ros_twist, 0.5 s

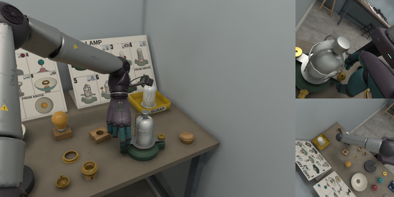R 484 44 65, 0 0 -100, -80 -60 0, 43, tips 15 18 124, 23 76 125, 7 76 125, -10 40 66, -21 39 59. Camera 6 -278 558, 77 39 -50, 48 -87 6

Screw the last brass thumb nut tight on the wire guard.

twist: {linear: {x: -0.001, y: 0.001, z: 0.015}, angular: {x: 0.00, y: 0.00, z: 0.39}}
gripper: {position: 0.044}
thumb: {thumb_x: 0.000, thumb_y: 0.000, thumb_z: 0.000}
index: {index_x: 0.000, index_y: 0.000, index_z: 0.000}
middle: {middle_x: 0.000, middle_y: 0.000, middle_z: 0.000}
ring: {ring_x: 0.000, ring_y: 0.000, ring_z: 0.000}
little: {little_x: 0.000, little_y: 0.000, little_z: 0.000}
